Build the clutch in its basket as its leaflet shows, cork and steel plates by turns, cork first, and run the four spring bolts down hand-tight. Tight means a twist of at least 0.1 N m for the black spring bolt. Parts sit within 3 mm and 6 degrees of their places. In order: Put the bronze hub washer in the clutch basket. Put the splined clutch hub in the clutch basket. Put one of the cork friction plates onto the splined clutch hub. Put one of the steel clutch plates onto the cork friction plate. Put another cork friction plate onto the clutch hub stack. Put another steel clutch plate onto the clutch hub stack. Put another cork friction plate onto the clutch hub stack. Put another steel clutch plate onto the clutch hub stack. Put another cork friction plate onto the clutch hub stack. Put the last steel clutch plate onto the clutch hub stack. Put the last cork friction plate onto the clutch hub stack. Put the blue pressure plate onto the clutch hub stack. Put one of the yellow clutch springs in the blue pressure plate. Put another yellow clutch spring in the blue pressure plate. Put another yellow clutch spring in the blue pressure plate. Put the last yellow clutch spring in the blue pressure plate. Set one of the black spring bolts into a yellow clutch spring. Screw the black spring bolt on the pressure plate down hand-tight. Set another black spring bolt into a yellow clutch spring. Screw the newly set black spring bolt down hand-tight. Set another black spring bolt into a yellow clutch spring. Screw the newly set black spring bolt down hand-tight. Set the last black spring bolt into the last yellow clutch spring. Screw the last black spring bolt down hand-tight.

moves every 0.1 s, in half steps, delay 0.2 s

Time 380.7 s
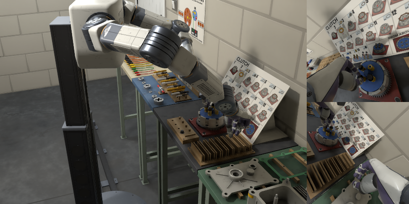C528 R575684527500600500572500569010t515534624i523559625m506559626r490540566l479539559e506581482 L561696609499600500426499433000t518463624i516442625m507456570r490460562l479460556e530624670

L502500497498558499500t497468484m500500497r500499497l500500498
L499502502501554503500
L493500503499552502500t498481489i506527484m500500497l500499498
L493500503499548502500m500500497r499499498e497474536
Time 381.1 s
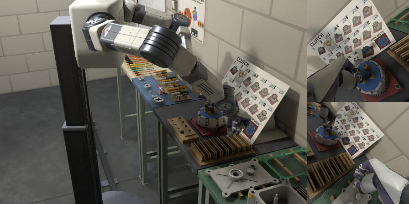C528 R576685527500600500572500569010t515534624i523559625m506559626r490540566l479539559e506581482 L562696608499600500405499470000t522450620i517448624m507456567r490460559l479460554e531618679

L493502503500546500500t492507505i499494502m500500509r500501508l500501507
L495502501500542500500r500501509
L496502502499532502500t491506504
L497504505499518502500t494497498i503515495m499500501r500499501l500500501
